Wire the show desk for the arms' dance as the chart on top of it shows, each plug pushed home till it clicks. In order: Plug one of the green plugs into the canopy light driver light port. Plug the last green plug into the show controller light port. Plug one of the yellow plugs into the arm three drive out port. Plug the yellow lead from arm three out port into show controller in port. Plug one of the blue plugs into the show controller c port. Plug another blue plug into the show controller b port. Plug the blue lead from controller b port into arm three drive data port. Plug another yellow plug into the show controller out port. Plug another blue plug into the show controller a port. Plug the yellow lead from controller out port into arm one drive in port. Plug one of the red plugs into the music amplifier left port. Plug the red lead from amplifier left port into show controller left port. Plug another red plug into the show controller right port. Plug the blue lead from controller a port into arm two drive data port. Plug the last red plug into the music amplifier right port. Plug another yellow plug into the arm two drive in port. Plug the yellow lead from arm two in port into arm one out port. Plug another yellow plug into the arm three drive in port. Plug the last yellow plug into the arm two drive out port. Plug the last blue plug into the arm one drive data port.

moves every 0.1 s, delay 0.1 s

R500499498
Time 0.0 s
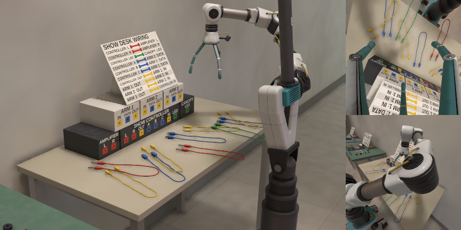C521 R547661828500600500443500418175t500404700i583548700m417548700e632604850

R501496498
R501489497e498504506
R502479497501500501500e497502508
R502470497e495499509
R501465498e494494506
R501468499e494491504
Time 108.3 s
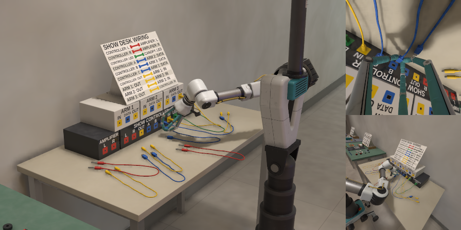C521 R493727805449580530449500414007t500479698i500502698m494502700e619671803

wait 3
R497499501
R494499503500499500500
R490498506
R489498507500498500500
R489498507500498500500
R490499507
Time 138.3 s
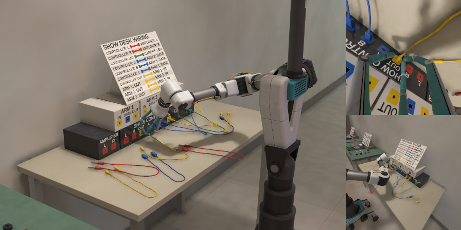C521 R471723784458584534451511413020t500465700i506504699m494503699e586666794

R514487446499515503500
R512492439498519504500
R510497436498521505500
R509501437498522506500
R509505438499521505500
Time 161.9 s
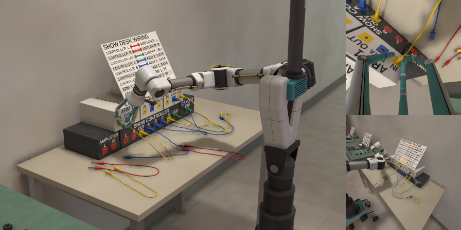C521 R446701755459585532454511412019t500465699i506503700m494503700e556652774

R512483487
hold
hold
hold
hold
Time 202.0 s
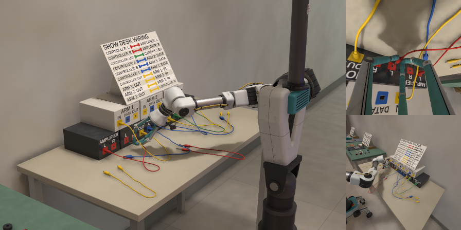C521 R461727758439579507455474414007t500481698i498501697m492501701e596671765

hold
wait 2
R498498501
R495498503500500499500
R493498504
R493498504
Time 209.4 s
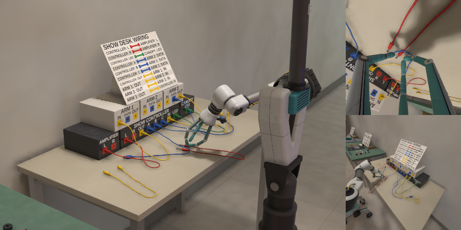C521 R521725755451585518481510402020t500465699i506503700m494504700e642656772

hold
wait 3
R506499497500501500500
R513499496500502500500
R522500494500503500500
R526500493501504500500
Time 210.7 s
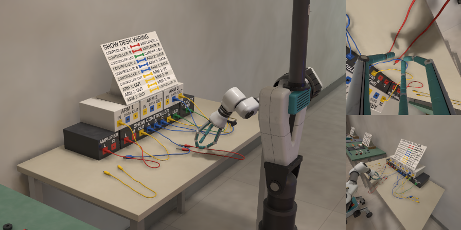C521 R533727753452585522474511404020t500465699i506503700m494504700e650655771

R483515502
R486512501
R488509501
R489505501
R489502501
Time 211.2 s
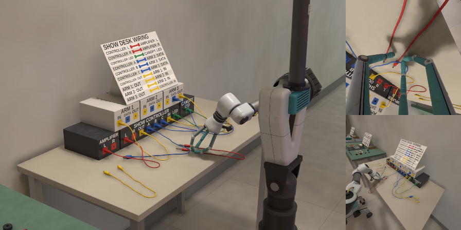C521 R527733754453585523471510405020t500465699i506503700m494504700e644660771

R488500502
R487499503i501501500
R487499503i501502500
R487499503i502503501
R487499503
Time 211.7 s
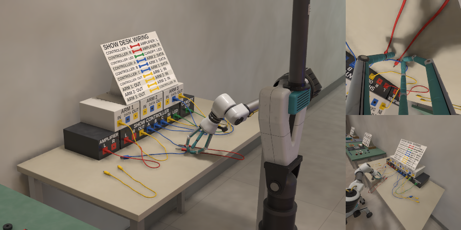C521 R522734755453585523471511405019t500465699i505503699m494504700e639662771

R487500503
R491503503i502502502
R494506503
R498507501i502501502
Ri505501503
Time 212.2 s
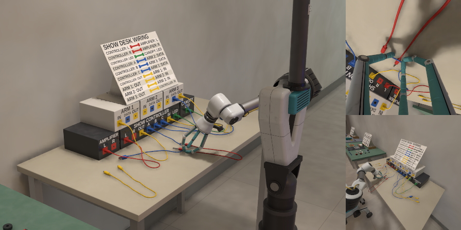C521 R518734756453585524471511405019t500465699i504503699m493504700e636663771

Ri508502504
Ri512503504
Ri515504505
Ri518505505
Ri519505505
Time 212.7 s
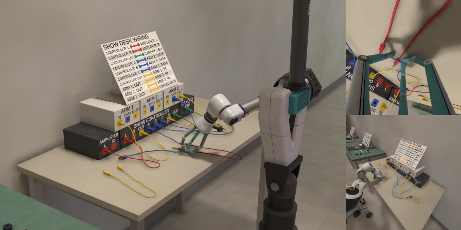C521 R517734757452585524471511405018t500465699i503502698m492504700e636663771

R501503500498501496500i520505505
R500501501496501491500
R499499502493501487500
R499498503491501484500i519504505
R500498503490501484500
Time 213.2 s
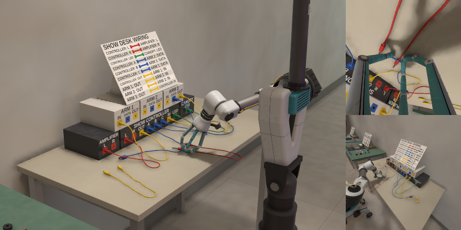C521 R517734757462591519472508404020t500465699i506503699m494504700e631661772

R500500504491502484500i515503504
R500502503492501486500i511502504e477492503
Ri506501503
Ri502500503
Ri499499503
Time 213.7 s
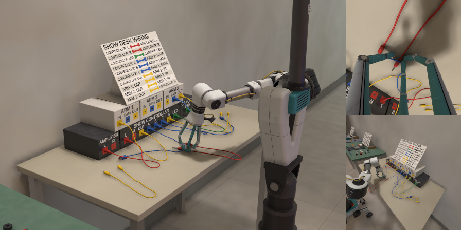C521 R518734758477597510471503404020t500465699i507504699m495504700e622658774

Ri498499502
Ri498499501
hold
Rt500506500i501501500m504498498
Rt500508502i499499498
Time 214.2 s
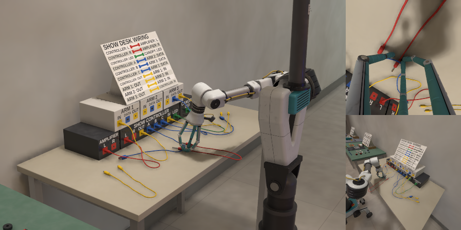C521 R518734758478597510471503404018t500465699i503502700m493503700e622658774

Rt500508502i500500497
Rt500510501i499499497
Rt500511500
Rt500512500i498500500
Rt500512499
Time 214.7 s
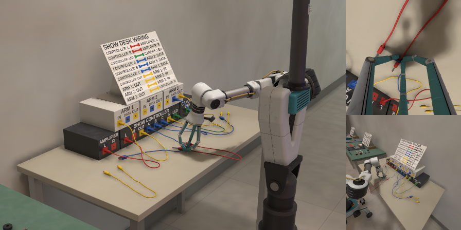C521 R518734759478597511471504404007t500482701i505502697m495502699e622658774

Rt500513498
Rt500515496
Rt500516495m502499499
Rt500517494
Rt500518493m503494498
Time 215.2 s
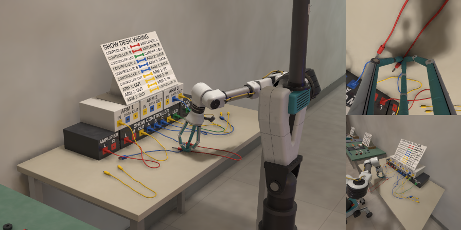C521 R518734758478597511471504404002t500493700i505505698m495506699e622658774

Rt500518492m505490496
Rt500518492i496492499m506486495
Ri494489498m508482494
Ri494487499m508481494
hold
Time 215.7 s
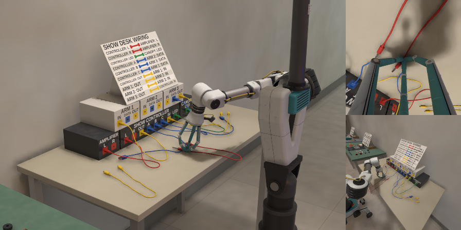C521 R518734758478597510471503404000t500493699i505504699m496504698e622658774

hold
hold
R500497500499501496500
R500491500498501492500
R499486500496501486500
R498481500495500483500t500507498i498499498m502498498
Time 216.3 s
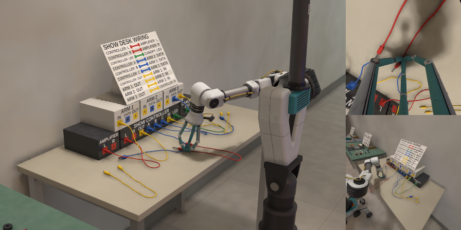C521 R518734758481598509471503404000t500492700i505503700m496503699e620658774

R499480499494500481500t500511497m503496498
R500480499494500481500t500514496m504495497
R501480498495501482500t500515496m505491497
R502482498496501485500t500516494m506488496
R501487498497500490500t500517493m508483495
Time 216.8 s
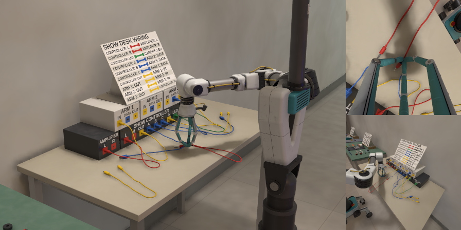C521 R520726758508600501471503404001t500495700i505506699m496506699e603653773

hold
hold
hold
hold
R506499496501500502500
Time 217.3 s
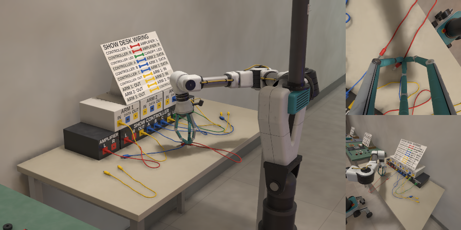C521 R520724758514599499471503404001t500495700i506506699m496506699e601652772

R512500494502500503500
R519501491503500506500
R521502490503500507500
R523503489503500509500
R523503489502500509500e540499504
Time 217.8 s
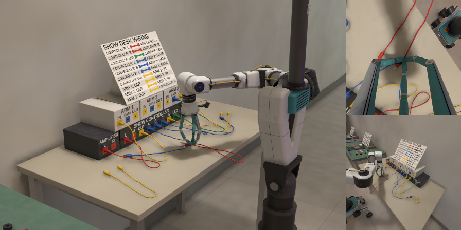C521 R526725755507600502471504404001t500495700i506506699m496506699e611653774

R523502489503500509500e540498503
R523502489503500509500e540497502
R523503489503500509500
R522503489502500509500
R521503489502500508500
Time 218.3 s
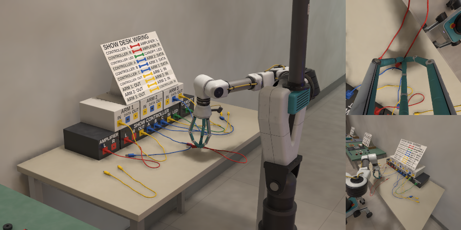C521 R535726752493600506471504405001t500495700i506506699m496506699e627652775

R519502490502500506500
R513501493501500504500
hold
R502499498
hold
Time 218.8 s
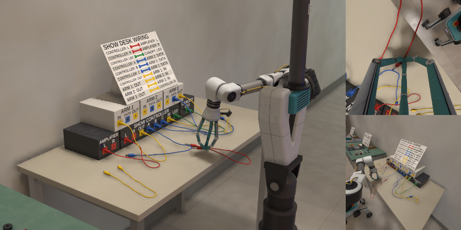C521 R539727750487599508470504405001t500495700i506506699m496506699e634652774

hold
hold
R503501496
R506504493
R506507487
R501507482501499500500
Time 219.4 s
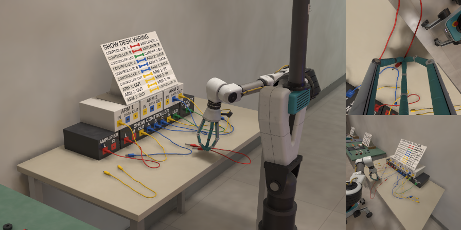C521 R541728748488599507470504405001t500495700i506506699m496506699e635652774

R492505477501498501500
R485502472501497502500
R480500470501497503500
R478500469501496503500
R476500470501496503500
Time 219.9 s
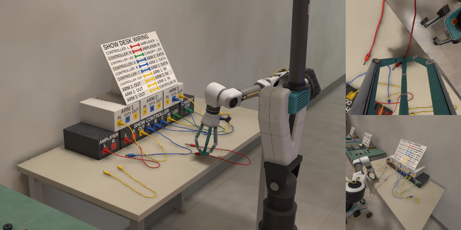C521 R535730738485598508474504404001t500495700i506506699m496506699e627657774

R474501471501496503500
R472501473501496504500
R471502474501495504500e472509496
R471502476500496504500
R473502477500496503500
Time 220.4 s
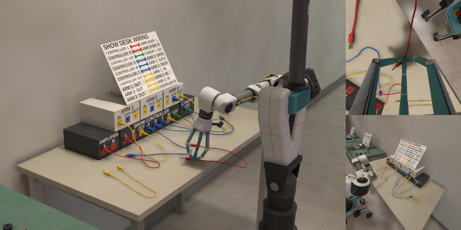C521 R523731727480598508480504402001t500495700i506506699m496506699e614662772

R476502480500497503500
R480503483501497502500
R486505488
R492506493
R497505496
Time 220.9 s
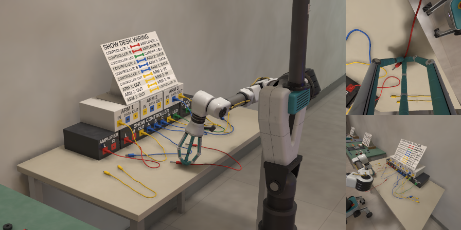C521 R515733721477597508483504402001t500495700i506506699m496506699e605666769

hold
hold
hold
R500499499t500492499i500497500m498497501
Rt500494498m497495501
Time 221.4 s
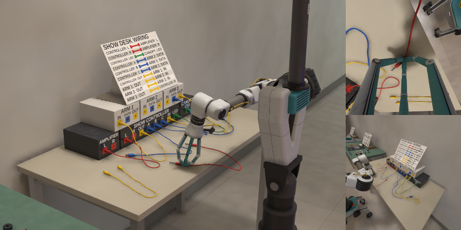C521 R515733721477597508483504402001t500494700i506506699m496505699e605666769

Rt500494498m495494502
Rt500490500
Rt500487501m499500500
Rt500485502m502504499
Rt500486501m503504499
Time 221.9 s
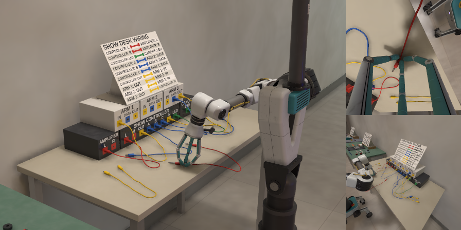C521 R515734721477597508483504402013t500477699i506503699m492500700e605666769

hold
Rt500495500
hold
hold
hold
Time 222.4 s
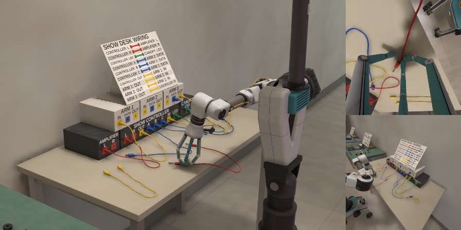C521 R515734721477597508483504402020t500464700i506503699m494503700e605666769

R500491498
R500484499
R503479509501501501500
R508481522501502502500
R514485538503503505500
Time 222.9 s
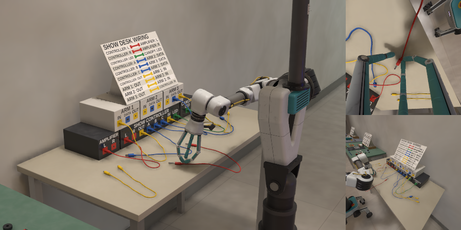C521 R516728723476597509482504402020t500464700i506503699m494503700e607663770

R517489550504505508500
R520494558506507510500
R521497561507508512500
R521499561507508512500
R520499558507507512500
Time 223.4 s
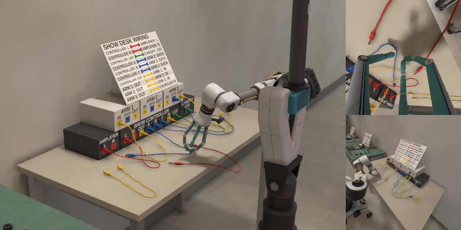C521 R522726744466592517474508404020t500464700i506503699m494503700e625659773

R518498552506506511500
R515499546506505509500
R512499536
R509499527503502503500
R506499516
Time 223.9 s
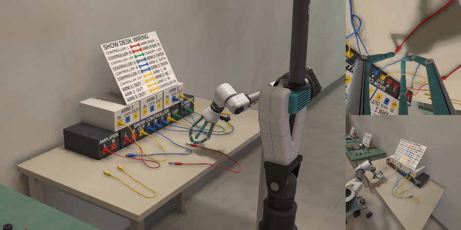C521 R528725766456586526465511407020t500464700i506503699m494503700e647654772

hold
hold
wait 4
R499504500500502500500
R498509501500504501500
R497516501500505501500e495505500
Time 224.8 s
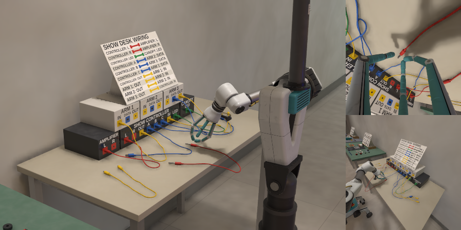C521 R528726769456585527464511407020t500464700i506503699m494503700e647654771

R498518501500506501500
R499518499
R500516499500503500500
R500513499
R500510499
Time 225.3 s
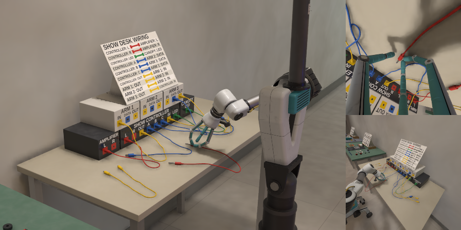C521 R528733769457585530458510410020t500464700i506503699m494503700e645657771

R500506499
Ri503502503
Ri505503504
Ri507504504
Ri511505505
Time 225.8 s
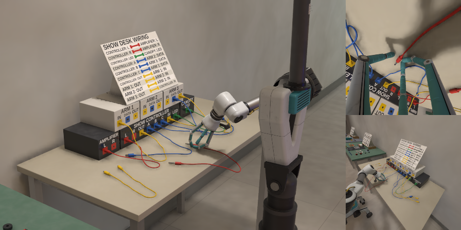C521 R527735769457585530458511410018t500464700i501501698m492503700e645657771

Ri514507505
Ri517508505
Rt500505500i500500501m506498499
hold
Rt500505500
Rt500505500
Rt500505500i502501502
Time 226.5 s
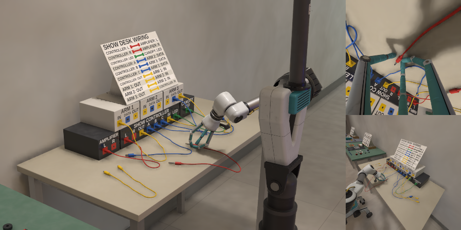C521 R527735769457585530458510410013t500470700i500500698m492503701e645657771

R500503500t500505500
R500504500t500505500
R500505500t500505500
R501506499t500505500
Rt500505498i498498499m510496496
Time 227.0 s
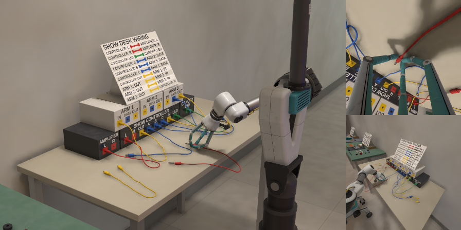C521 R527735770457585531458511410009t500477700i500501698m492503701e645657771

Rt500516494i484490492m524488488
Rt500527490i472483483m537481479
Rt500529489i468481480m541480476
R501503498
R501499499i470481481
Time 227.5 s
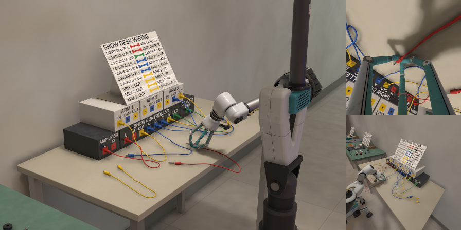C521 R527735770456585531458511410007t500481697i497500697m492500700e645657771

R501493499t500526491
R498484499
R493475498t500523492i474483484m538483479
R482471498t500517495i480486489m531487485
R468474496500501500500
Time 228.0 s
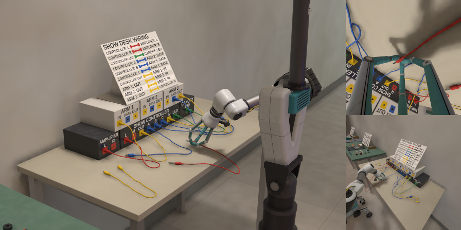C521 R526729770457585530458510410007t500481697i497501697m492500700e644656772

R455479496
R445484496500502500500
R440488496501502500500
R437492495501502501500e439510499
R436495495501502501500
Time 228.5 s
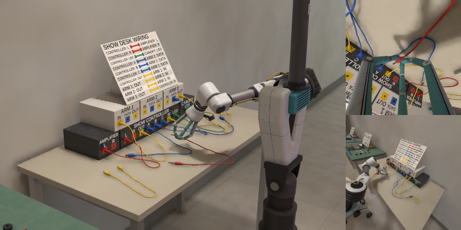C521 R507724769458585531456510411007t500481697i498501697m492500700e627660773

R436499495501502501500
R438502496501502501500
R442505496
R448506499t500521493i476484486m535485482
R456507501501501501500t500524492i473482483m538483479
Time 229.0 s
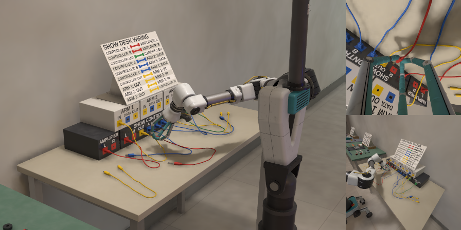C521 R479725767458585533454511412007t500481697i498501697m492500700e598664768

R466508505t500522493i475483485m536484481
R476507507t500517495i480486489m531487485
R485506506
hold
hold
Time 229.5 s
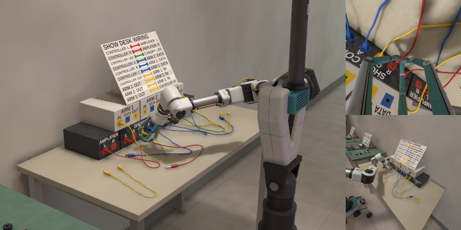C521 R469728770458584533453511412007t500481698i498501697m492500700e589666764

R500499500
hold
hold
hold
hold
R498498501500496499500
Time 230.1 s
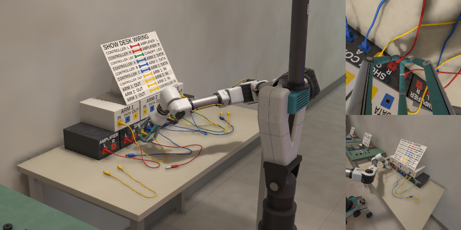C521 R469728770457584533453511412007t500481698i498501697m492500700e589666764

R495498504499493498500
R493498506499492498500
R493498506
R494498504
R494498503
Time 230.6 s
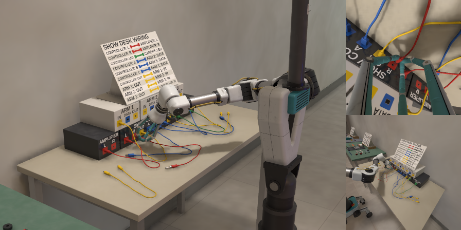C521 R466728772457585529460511409007t500481698i498501697m492500700e589664765

R494499503
R494499503
R493499504
R493498504
R493498504m531486484
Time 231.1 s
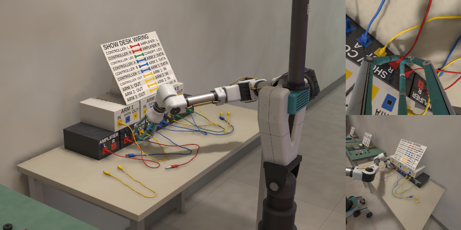C521 R463728774457585529460511409007t500481697i498501697m492500700e586664764

R493498504
R492498505t500520493i476484486m535484482
R491498506t500523492i473482483m538482479
R492498506t500526490i470480480m541481476
R491498506
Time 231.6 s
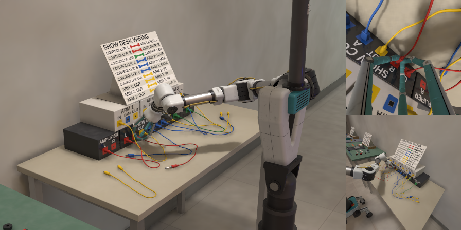C521 R461728775457586529460511409006t500482697i498501697m493501700e584664763

R490498507t500525491
R488498508
R489498507
R491498506
R493498505
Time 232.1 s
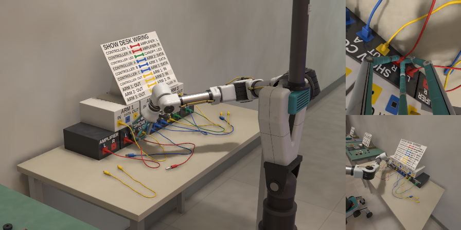C521 R459728777457586529460511409005t500483696i499502697m493501700e581663762

hold
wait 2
R496498502
R498498501
R501498499501499501500
R502498498
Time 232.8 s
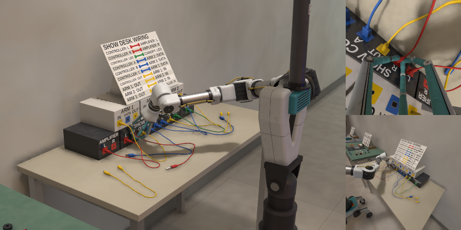C521 R459728777457586529460511409005t500483696i499502697m494502700e581663762

R502498498
hold
hold
hold
Rt500489500i507501503m501502499
